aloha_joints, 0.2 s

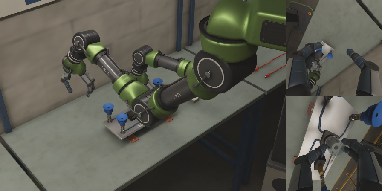R joints 7 20 69 6 -72 161, 569 -288 120, -36 -7 -93, -91 -18 37, 37, tips 0 -28 145, 12 27 147, -12 26 146. L joints -18 37 80 -16 -84 -155, 690 55 350, -7 -1 -100, 98 17 -7, 64, tips 0 41 145, 12 -40 146, -12 -40 146. Torso joints 795. Base. Camera -142 1070 1284, 38 -70 -60, -89 -46 -2
[-0.307, 0.645, 1.392, -0.278, -1.466, -2.710, 0.51, 0.000, 0.041, 0.145, 0.012, -0.040, 0.146, -0.012, -0.040, 0.146, 0.124, 0.350, 1.209, 0.100, -1.251, 2.808, 0.29, 0.000, -0.028, 0.145, 0.012, 0.027, 0.147, -0.012, 0.026, 0.146, 0.795, 0.000, 0.000, 0.000]

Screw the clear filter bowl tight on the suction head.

[-0.307, 0.645, 1.392, -0.278, -1.466, -2.710, 0.51, 0.000, 0.041, 0.145, 0.012, -0.040, 0.146, -0.012, -0.040, 0.146, 0.122, 0.350, 1.212, 0.111, -1.258, 2.774, 0.19, 0.000, -0.029, 0.145, 0.012, 0.028, 0.147, -0.012, 0.027, 0.146, 0.795, 0.000, 0.000, 0.000]
